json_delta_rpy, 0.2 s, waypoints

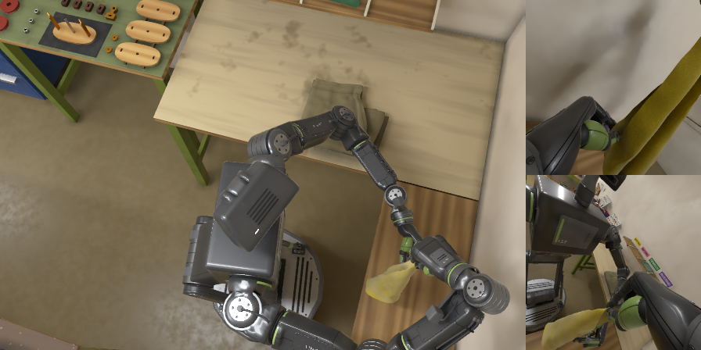R 430 -55 484, -9 11 -99, -64 75 15, 0, tips 13 39 123, 18 48 124, 6 45 62, -10 43 56, -22 42 51. L 458 -37 238, -30 -93 -21, -93 33 -14, 0, tips 14 -41 125, 18 -52 126, 6 -45 63, -10 -43 56, -22 -42 51. Base. Camera 182 -315 1642, -11 35 -93, 99 13 -7

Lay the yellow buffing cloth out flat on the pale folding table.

{"right": {"position": {"x": -0.4, "y": -1.2, "z": -2.1}, "thumb": {"thumb_x": 3.2, "thumb_y": 7.8, "thumb_z": -2.4}, "index": {"index_x": 1.2, "index_y": -9.0, "index_z": -3.8}}, "left": {"position": {"x": 9.3, "y": 20.3, "z": 13.5}, "rotation": {"roll": 2.1, "pitch": -0.9, "yaw": 1.1}, "thumb": {"thumb_x": 1.8, "thumb_y": -13.6, "thumb_z": -5.1}, "index": {"index_x": 1.6, "index_y": 13.8, "index_z": -5.5}, "middle": {"middle_x": 0.0, "middle_y": 0.3, "middle_z": 0.6}, "ring": {"ring_x": -0.2, "ring_y": 0.3, "ring_z": -0.1}, "little": {"little_x": 0.5, "little_y": 0.2, "little_z": 0.3}}}
